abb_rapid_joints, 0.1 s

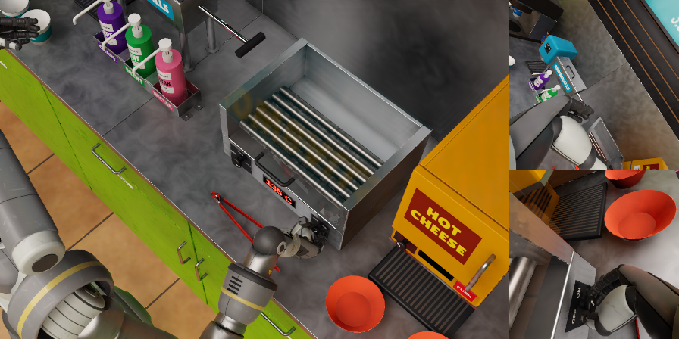R joints 29 37 -12 100 21 -76 139, 652 -340 946, 79 38 -48, 0 -79 -62, 17, tips 13 25 104, 18 54 105, 3 54 104, -11 51 102, -23 52 92. L joints 141 55 -46 126 -86 103 -11, 346 146 1528, 65 -75 -9, -66 -63 41, 81, tips 13 10 103, 18 -89 104, 3 -89 105, -11 -90 102, -24 -88 86. Torso joints 260. Camera 70 -737 2446, 35 36 -87, 70 -71 -1
T_ROB_R: MoveAbsJ [29.1,36.9,-11.7,100.4,20.9,-75.7,138.6], vmax, fine, tool0;
T_ROB_R: g_MoveTo 16.7;
T_ROB_R: Set_thumb [13.0,25.0,103.5];
T_ROB_R: Set_index [17.9,54.2,104.9];
T_ROB_R: Set_middle [3.2,54.4,104.4];
T_ROB_R: Set_ring [-10.5,50.6,102.4];
T_ROB_R: Set_little [-23.3,52.2,92.0];
T_ROB_L: MoveAbsJ [141.2,54.7,-46.4,126.4,-86.3,103.5,-10.7], vmax, fine, tool0;
T_ROB_L: g_MoveTo 80.6;
T_ROB_L: Set_thumb [12.6,10.3,103.3];
T_ROB_L: Set_index [17.8,-89.0,104.3];
T_ROB_L: Set_middle [3.3,-89.5,105.3];
T_ROB_L: Set_ring [-10.6,-90.1,102.1];
T_ROB_L: Set_little [-23.6,-87.9,85.7];
Set_torso [260.3];

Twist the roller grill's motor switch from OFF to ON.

T_ROB_R: MoveAbsJ [28.0,36.2,-6.9,98.3,29.8,-73.6,137.5], vmax, fine, tool0;
T_ROB_R: g_MoveTo 1.4;
T_ROB_R: Set_thumb [15.8,46.8,95.6];
T_ROB_R: Set_index [17.5,41.1,100.8];
T_ROB_R: Set_middle [3.7,49.3,102.5];
T_ROB_R: Set_ring [-10.5,50.5,102.4];
T_ROB_R: Set_little [-23.3,52.9,92.0];
T_ROB_L: MoveAbsJ [141.3,54.6,-46.4,126.4,-86.4,103.5,-10.7], vmax, fine, tool0;
